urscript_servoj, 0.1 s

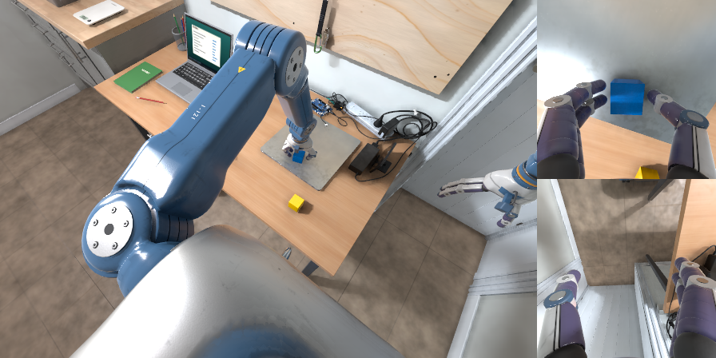R joints 119 0 67 0 -52 -90, 659 -225 202, 0 0 -100, 0 100 0, 126, tips 0 -75 146, 12 74 147, -12 74 147. L joints 108 8 82 -19 -12 118, 616 293 38, 21 6 -98, 30 -95 1, 57, tips 0 38 145, 12 -36 147, -12 -35 147. Torso joints 762. Camera 131 43 767, 38 33 -87, 63 -77 -1
servoj([2.0845, 0.0000, 1.1614, 0.0000, -0.9079, -1.5707]) # right
rq_move(0) # right
set_thumb([0.000, -0.075, 0.146]) # right
set_index([0.012, 0.074, 0.147]) # right
set_middle([-0.012, 0.074, 0.147]) # right
servoj([1.8768, 0.1361, 1.4312, -0.3287, -0.2171, 2.0568]) # left
rq_move(140) # left
set_thumb([0.000, 0.038, 0.145]) # left
set_index([0.012, -0.036, 0.147]) # left
set_middle([-0.012, -0.035, 0.147]) # left
set_torso([0.762])

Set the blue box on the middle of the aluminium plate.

servoj([2.0839, 0.0000, 1.1602, 0.0000, -0.9084, -1.5708]) # right
servoj([1.8766, 0.1358, 1.4313, -0.3248, -0.2162, 2.0527]) # left
rq_move(159) # left
set_thumb([0.000, 0.033, 0.146]) # left
set_index([0.012, -0.031, 0.147]) # left
set_middle([-0.012, -0.030, 0.147]) # left
